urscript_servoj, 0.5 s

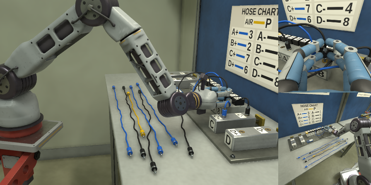R joints 93 49 98 127 66 -67, 453 -766 103, 69 -72 -4, -72 -69 5, 1, tips 18 -8 148, 18 10 148, -18 13 146, -18 -12 146. Torso joints 330. Base. Camera -469 -620 402, 93 18 -32, 19 -98 0
servoj([1.6183, 0.8575, 1.7087, 2.2234, 1.1468, -1.1740])
rq_move(253)
set_thumb([0.018, -0.008, 0.148])
set_index([0.018, 0.010, 0.148])
set_middle([-0.018, 0.013, 0.146])
set_ring([-0.018, -0.012, 0.146])
set_torso([0.330])
set_base([0.000, 0.000, 0.0000])

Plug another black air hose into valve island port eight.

servoj([1.6192, 0.8709, 1.7074, 2.2257, 1.1553, -1.1811])
rq_move(255)
set_thumb([0.018, 0.001, 0.144])
set_index([0.018, -0.003, 0.142])
set_middle([-0.018, 0.006, 0.143])
set_ring([-0.018, -0.006, 0.144])
